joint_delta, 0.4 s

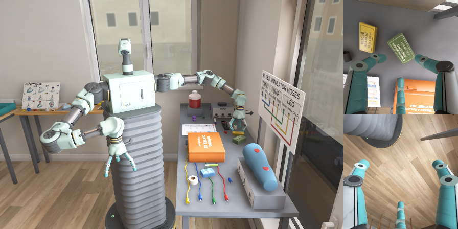R joints 59 46 -73 134 -153 124 -131, 343 -188 159, 0 0 -100, 99 -16 0, 142, tips 0 -82 147, 71 41 146, -71 41 147. L joints 80 96 -114 67 -93 71 -47, 220 742 110, 0 -1 -100, 99 11 0, 70, tips 0 43 147, 37 -22 147, -37 -21 147. Torso joints 445. Base. Camera 1378 -407 828, -83 43 -35, 47 88 -3

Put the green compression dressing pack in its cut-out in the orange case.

Rt500500500i500499501m499500500 L494491486462534488488501t500500500i501500500m500500500 B500500500
